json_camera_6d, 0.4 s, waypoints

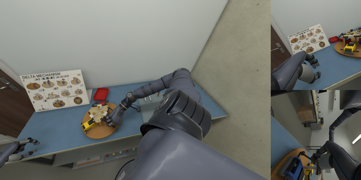R -170 212 586, -73 50 47, -13 57 -81, 0, tips 14 41 124, 24 47 125, 6 50 125, -10 41 60, -21 40 54. L -544 309 487, 27 34 90, 19 90 -40, 16, tips 15 -31 124, 24 -62 125, 6 -63 125, -10 -40 66, -21 -39 59. Base. Head -55 46. Camera 665, 0 -70 -72
{"right": {"position": [-0.170, 0.212, 0.586], "rotation": [0.669, 0.651, 0.358, -0.125, 0.574, -0.809], "gripper": 0.000, "thumb": [0.014, 0.041, 0.124], "index": [0.024, 0.047, 0.125], "middle": [0.006, 0.050, 0.125], "ring": [-0.010, 0.041, 0.060], "little": [-0.021, 0.040, 0.054]}, "left": {"position": [-0.544, 0.309, 0.487], "rotation": [0.943, -0.282, -0.176, 0.194, 0.896, -0.400], "gripper": 0.016, "thumb": [0.015, -0.031, 0.124], "index": [0.024, -0.062, 0.125], "middle": [0.006, -0.063, 0.125], "ring": [-0.010, -0.040, 0.066], "little": [-0.021, -0.039, 0.059]}, "base": [0.000, 0.000, 0.000], "head": [-0.968, 0.798]}

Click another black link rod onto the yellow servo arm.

{"right": {"position": [-0.169, 0.201, 0.574], "rotation": [0.669, 0.652, 0.357, -0.124, 0.571, -0.811], "gripper": 0.000, "thumb": [0.015, 0.046, 0.123], "index": [0.023, 0.047, 0.125], "middle": [0.006, 0.048, 0.124], "ring": [-0.010, 0.041, 0.061], "little": [-0.021, 0.040, 0.055]}, "left": {"position": [-0.544, 0.309, 0.487], "rotation": [0.945, -0.280, -0.169, 0.194, 0.897, -0.396], "gripper": 0.017, "thumb": [0.015, -0.030, 0.125], "index": [0.024, -0.063, 0.125], "middle": [0.007, -0.063, 0.126], "ring": [-0.010, -0.040, 0.066], "little": [-0.021, -0.038, 0.059]}, "base": [0.000, 0.000, -0.001], "head": [-0.967, 0.798]}
